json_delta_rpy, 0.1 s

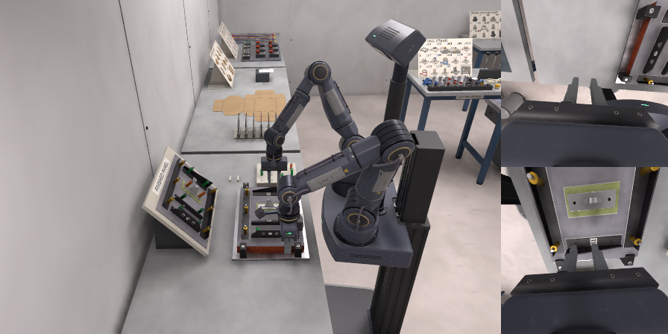R 390 -136 978, 0 1 -100, 99 13 0, 28. L 299 356 1074, 0 0 -100, 13 -99 0, 22. Base. Camera 255 1279 1966, 14 -83 -54, -99 -15 -3

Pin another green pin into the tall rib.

{"right": {"position": {"x": -3.7, "y": -23.9, "z": 0.6}}, "left": {"position": {"x": 0.0, "y": -0.4, "z": 0.1}}}
